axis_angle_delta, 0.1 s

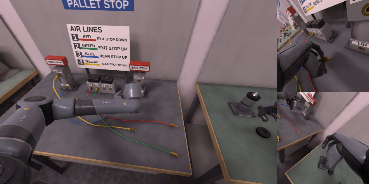R 432 -346 269, 0 0 -100, 90 44 0, 15, tips 17 24 108, 26 68 109, 6 44 75, -13 40 67. L 588 224 47, 12 -4 -99, -34 -94 -1, 4, tips 17 -31 107, 25 -58 108, 6 -45 63, -14 -43 56. Base. Head 14 44. Camera 130 19 618, 70 17 -69, 24 -97 0

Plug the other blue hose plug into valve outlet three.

right position: 0.0 0.0 0.0; gripper: 1.5; thumb: 0.0 0.0 0.0; index: 0.0 0.0 0.0; middle: 0.0 0.0 0.0; ring: 0.0 0.0 0.0
left position: -0.2 2.1 0.1; rotation: 0.07 0.02 1.00 6.5; gripper: 0.0; thumb: 0.2 -0.7 -0.3; index: 0.0 0.5 -0.2; ring: 0.0 0.0 0.0
base: 0.0 0.0 0.0
head: -0.1 0.0
